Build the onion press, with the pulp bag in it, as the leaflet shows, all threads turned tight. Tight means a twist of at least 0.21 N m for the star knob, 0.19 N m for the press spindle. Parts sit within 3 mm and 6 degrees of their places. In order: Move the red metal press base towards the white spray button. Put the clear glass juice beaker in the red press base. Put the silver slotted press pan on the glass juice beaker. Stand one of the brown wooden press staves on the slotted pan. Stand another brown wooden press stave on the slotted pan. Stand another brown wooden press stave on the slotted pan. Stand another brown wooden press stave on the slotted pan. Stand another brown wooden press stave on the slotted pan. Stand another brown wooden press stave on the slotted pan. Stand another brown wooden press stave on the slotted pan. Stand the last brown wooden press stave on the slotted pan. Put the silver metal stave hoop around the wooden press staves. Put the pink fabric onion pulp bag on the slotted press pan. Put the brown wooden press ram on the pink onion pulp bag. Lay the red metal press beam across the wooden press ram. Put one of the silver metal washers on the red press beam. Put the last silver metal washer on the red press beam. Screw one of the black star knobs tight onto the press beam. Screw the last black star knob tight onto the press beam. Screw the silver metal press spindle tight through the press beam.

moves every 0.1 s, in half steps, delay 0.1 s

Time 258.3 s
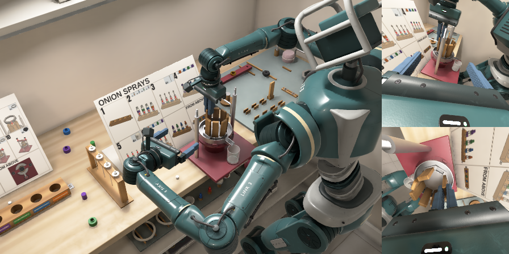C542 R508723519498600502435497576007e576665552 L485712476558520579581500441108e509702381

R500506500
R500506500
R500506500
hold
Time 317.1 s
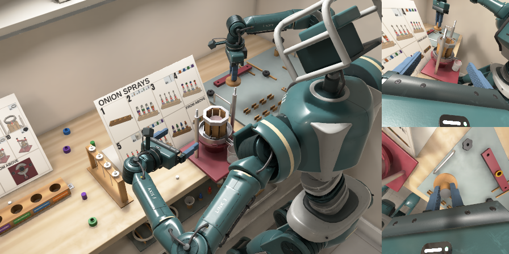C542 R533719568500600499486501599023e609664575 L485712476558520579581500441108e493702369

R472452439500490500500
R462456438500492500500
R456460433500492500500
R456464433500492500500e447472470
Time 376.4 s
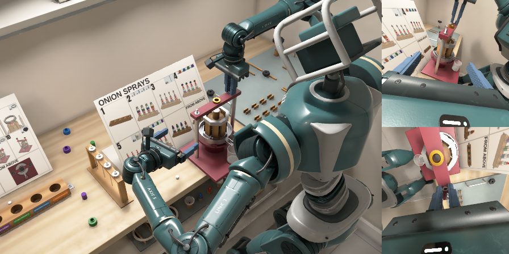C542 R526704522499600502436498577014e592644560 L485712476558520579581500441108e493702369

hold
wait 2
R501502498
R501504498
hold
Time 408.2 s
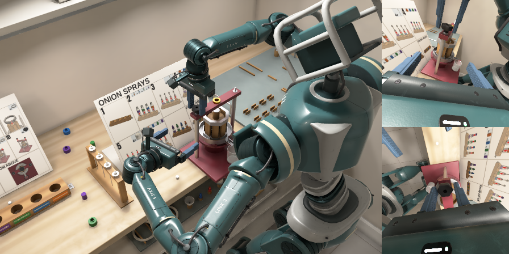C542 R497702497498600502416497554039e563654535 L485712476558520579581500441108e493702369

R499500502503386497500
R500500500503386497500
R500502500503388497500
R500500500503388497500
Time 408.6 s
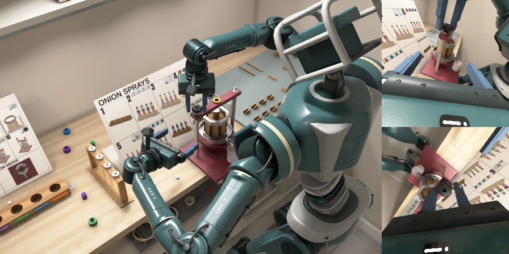C542 R497702497498600503403499475039e562657536 L485712476558520579581500441108e493702369

R500500500503388497500
R500500500503386497500
R500500500503386497500
R500500500501386498500
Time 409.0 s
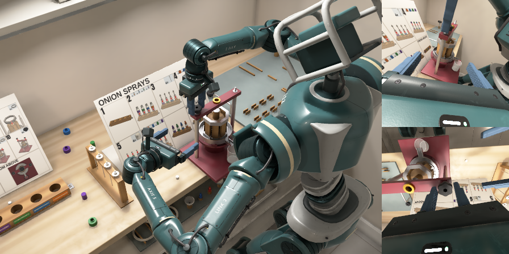C542 R498702498498600503452502412039e561659536 L485712476558520579581500441108e493702369

R501500498501402498500
R500500500501432498500
R498500499501462498500
hold
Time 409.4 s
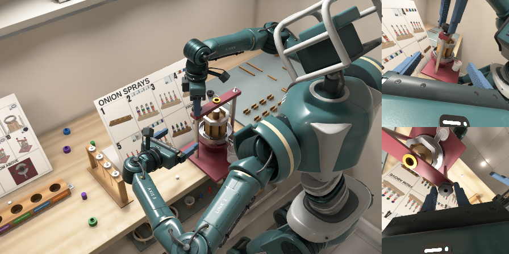C542 R498702498498600503512503401039e560661537 L485712476558520579581500441108e493702369

R500500500500496500500
hold
R500500500500500500496
hold
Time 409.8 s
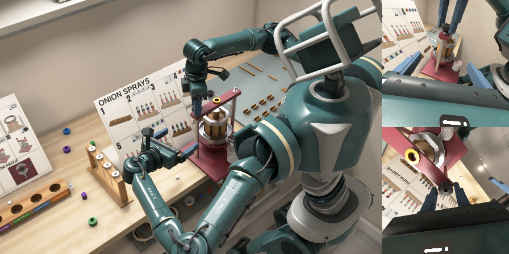C542 R498702498498600503515503401039e560661537 L485712476558520579581500441108e493702369

R500500500500502500496
hold
R500500500500500500496
hold
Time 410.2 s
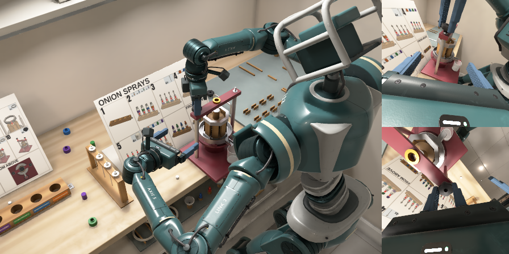C542 R498702497498600502515503401029e560661537 L485712476558520579581500441108e493702369

R500500503500500500496
hold
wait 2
R500502503500516500500
R500502503500536500500
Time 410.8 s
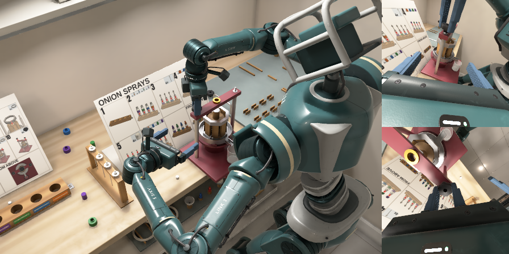C542 R498702497498600502514503401028e560661537 L485712476558520579581500441108e493702369

R499502502499568502500
R499502502499596502500
R500502500499610502500e504482498
R500502500497614503500
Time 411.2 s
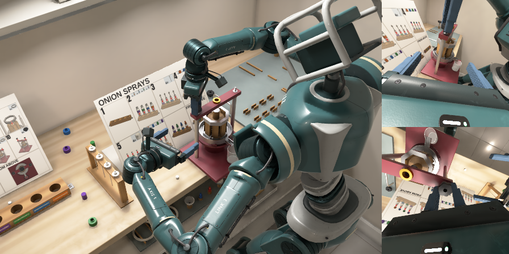C542 R498702497498600503451501413028e561659536 L486712476558520579581500441108e493702369

R500502500497614503500
R500502500499614502500
R498502499497614503500
R498502499497614503500
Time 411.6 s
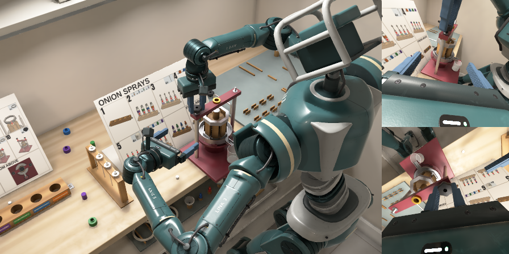C542 R498702497498600503403499477028e562656536 L486712476558520579581500441108e493702369

R498502499497614503500
R498502499497614503500
R497502497497614503500
R496502499497614503500
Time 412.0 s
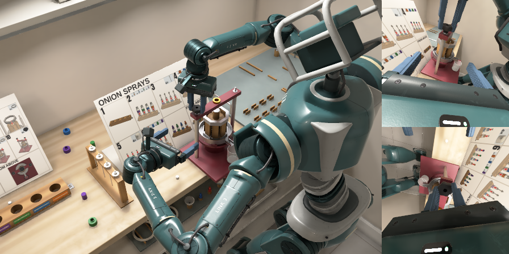C542 R498702498498600502417497556028e563653535 L486712476558520579581500441108e493702369

R496502499497614503500
R496502499497614503500e506480489
R494502501497614503500
R494502501497612503500
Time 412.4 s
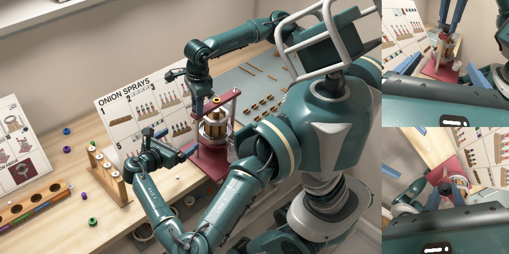C542 R498702498498600502485498599028e564649534 L486712476558520579581500441108e493702369

R494502501497614503500
R494502501497614503500
R494502501497614503500
R496502502497614503500
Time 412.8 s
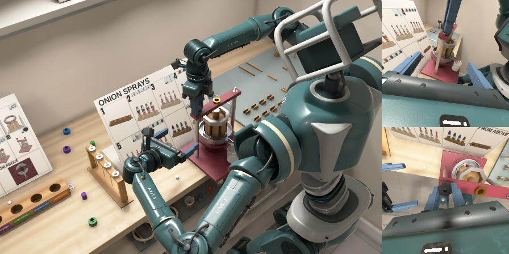C542 R498702498498600502562500578028e565645532 L486712476558520579581500441108e493702369

R495500503497614503500
R495500503497612503500
R495500503497616503500e508474478
R496500505499608502500
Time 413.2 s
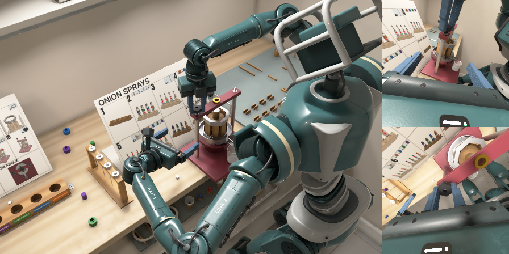C542 R498702497498600501600502507028e566641528 L486712476558520579581500441108e493702369

R496502505500582503500
R497502503502554501500
R497502503500528500500
hold
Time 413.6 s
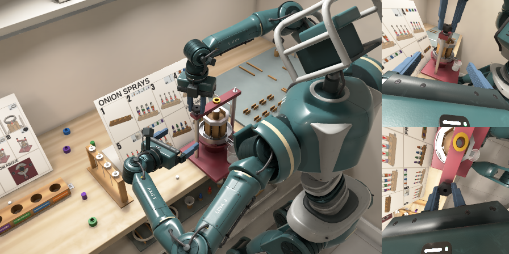C542 R498702497498600502593503464028e567638526 L485712476558520579581500441108e493702369

hold
R499502504500498500515
R499502504502498501511
hold
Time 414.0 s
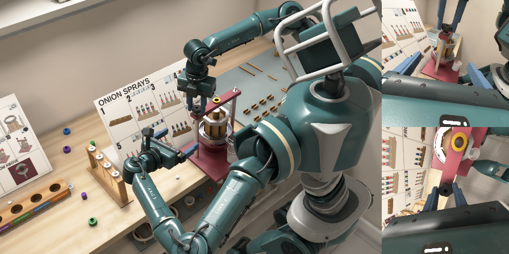C542 R498703498497600502593503463039e567638526 L485712476558520579581500441108e493702369

hold
R498498499501498498500
R498498499501484498500
R501500498500464500500
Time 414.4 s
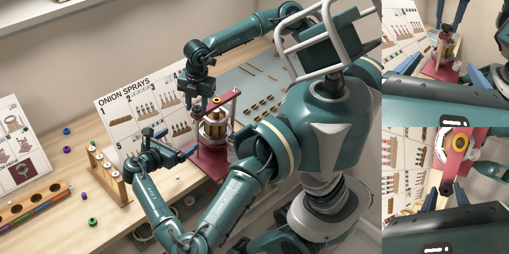C542 R497703498498600503594503465039e567638526 L485712476558520579581500441108e493702369

R503500500501432498500
R500500500503404497500
R500500500503392497500
R500502500503386497500
